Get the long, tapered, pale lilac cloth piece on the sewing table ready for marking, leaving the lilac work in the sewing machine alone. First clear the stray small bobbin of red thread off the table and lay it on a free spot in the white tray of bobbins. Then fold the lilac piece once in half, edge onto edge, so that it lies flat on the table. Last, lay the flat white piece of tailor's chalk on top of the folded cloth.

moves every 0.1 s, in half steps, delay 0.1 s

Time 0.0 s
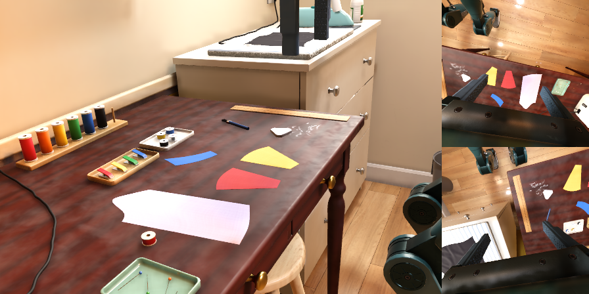C523 R545522508500600500448500414110e606484549 L530528395501600500449501414110e573505344

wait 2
L496500499502498500500
L487502495504498501500
L478506492507496503500
L471508488507494503500
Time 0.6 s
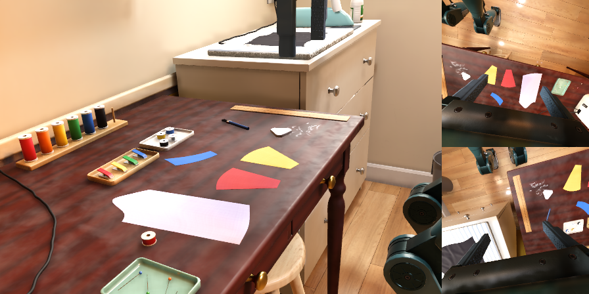C523 R545522508500600500449500414110e606484549 L527529394500600503450503413110e574506344

L464510485509492502500e500516502
L457514481511492504500e500522502
L448518478513492505500e497522505
L443524473513490505500e499524504
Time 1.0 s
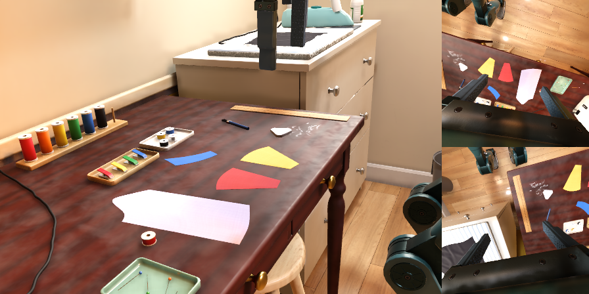C523 R545522508500600500448500414110e606485549 L518532390497599511455509411110e574509344

L440528470513490505500e495526507
L438536468513490505500e494530509
L436542467511490506500e490532512
L433546465509490506500e489532515
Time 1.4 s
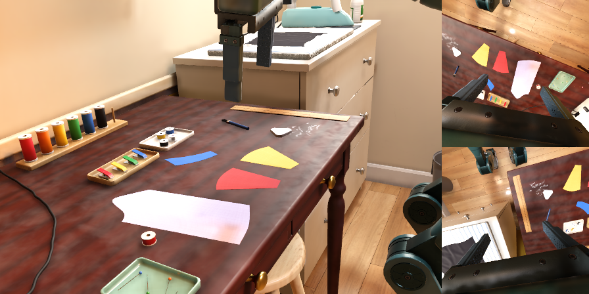C523 R545522508500600500449500414110e606484549 L505540384493598520461516409110e572515346

L434552467508492507500e485530517
L436558469506494507500e482530520
L439560472504496507500e480530523
L440560476499496506500e477524525
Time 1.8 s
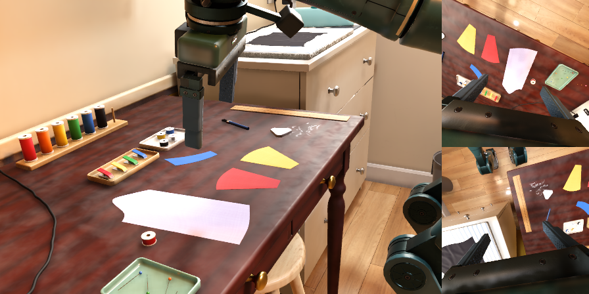C523 R545522508500600500448500414110e606485549 L492552378488596525464519409110e568521350

L442560479497498507500e473518526
L447558483495500505500e473516528
L452552484493502506500e471512529
L454544485491504506500e473506528
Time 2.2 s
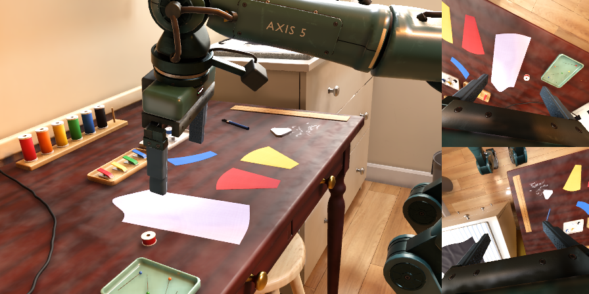C523 R545522508500600500449500414110e606484549 L480564375485597522463515408110e562524357

L458538486489504504500e471502529
L463534489489504504500e475500526
L467526491489506504500e478496521
L474520491491506504500e481496518
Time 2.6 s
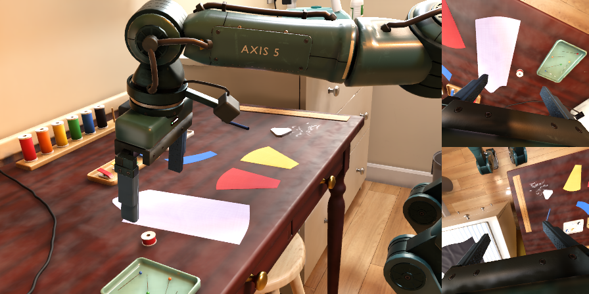C523 R545522508500600500449500414110e606484549 L472571373483597515459507409110e557524362

L478514492491504504500e485498515
L482510494493502504500e488498513
L487506495494502501500e490496510
L491504496496502501500
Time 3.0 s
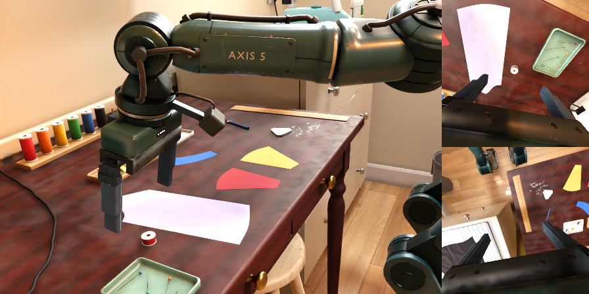C523 R545522508500600500449500414110e606484549 L468573371482598510456501410110e554523365

hold
hold
hold
L504518507500500500460
L505540513500500500460
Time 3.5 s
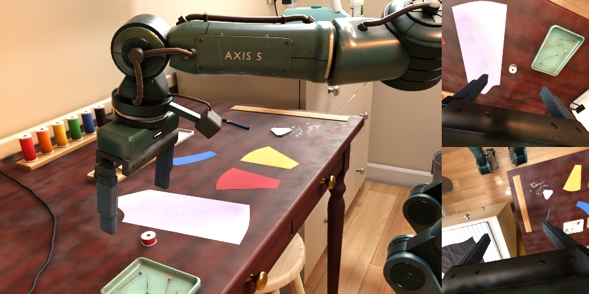C523 R545522508500600500449500414110e606485549 L468574371481598509456500410110e554524366

L502556512502500500460
L501556506502500500460
L500546502500500500460
L500530500498500500460
